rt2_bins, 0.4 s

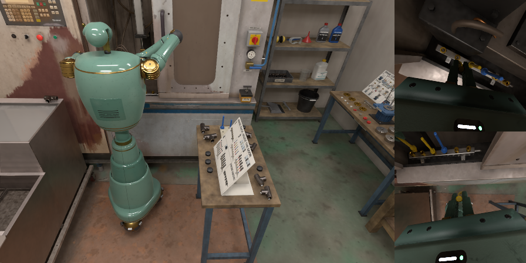R 358 -131 1176, 42 7 -91, 17 -98 0, 11. L 584 102 1074, 41 11 -91, 26 -97 0, 11. Base. Camera -1391 -440 1991, 79 -6 -61, -5 -100 3

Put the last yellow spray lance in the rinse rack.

0 128 128 128 128 128 128 255 144 132 110 128 128 128 255 128 128 128
